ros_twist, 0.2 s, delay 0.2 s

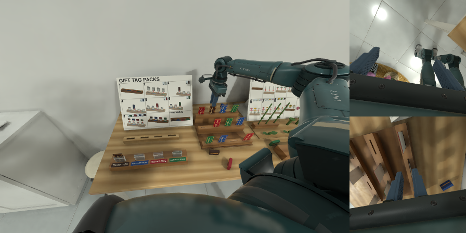R 477 -484 152, 0 0 -100, 92 -38 0, 19. L 352 378 213, 0 0 -100, 0 -100 0, 110. Base. Head -28 42. Camera 103 -40 535, 65 -35 -67, -47 -88 0

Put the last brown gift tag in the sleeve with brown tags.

right_twist: {linear: {x: 0.004, y: -0.006, z: -0.004}, angular: {x: 0.00, y: 0.00, z: 0.00}}
right_gripper: {position: 0.019}
left_twist: {linear: {x: 0.000, y: 0.000, z: 0.000}, angular: {x: 0.00, y: 0.00, z: 0.00}}
left_gripper: {position: 0.110}
cmd_vel: {linear: {x: 0.000, y: 0.000}, angular: {z: 0.00}}
head: {pan: 0.00, tilt: 0.00}
